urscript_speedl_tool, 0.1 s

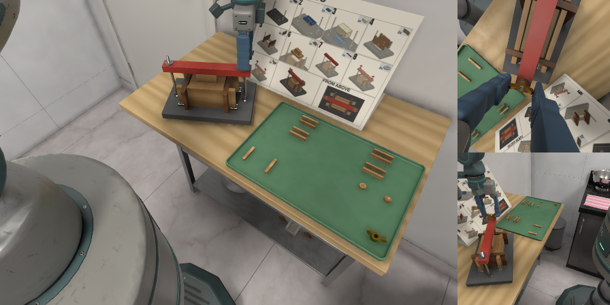R 24 445 661, 0 100 0, 15 0 99, 42. Camera 1412, -4 80 60, 100 5 0

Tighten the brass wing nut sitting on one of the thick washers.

speedl(in_tool([0.009, 0.000, 0.000, 0.00, 0.00, 0.03]), a=5)
rq_move(94)
